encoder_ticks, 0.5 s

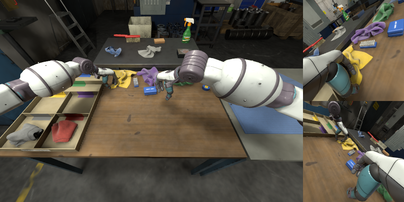R joints 88 49 -69 126 50 -73 45, 630 -65 962, 0 0 -100, 87 50 0, 48, tips 21 24 153, 30 92 154, 6 92 155. L joints 90 51 -76 81 79 -44 -7, 850 301 823, 1 -1 -100, -84 55 -1, 30, tips 22 -33 153, 30 -84 154, 6 -83 154. Torso joints 456. Base. Head 0 50. Camera 204 0 1409, 64 0 -77, 0 -100 0
3055,2600,1263,3480,2618,1218,2556,48,21,24,153,30,92,154,6,92,155,3068,2629,1182,2964,2951,1552,1972,30,22,-33,153,30,-84,154,6,-83,154,456,0,0,2048,2049,2621

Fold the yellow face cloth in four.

3055,2600,1263,3480,2619,1218,2556,48,21,24,153,30,91,154,6,92,155,3067,2626,1180,2960,2952,1550,1969,0,23,-54,148,30,-68,151,6,-74,152,456,0,0,2048,2047,2620
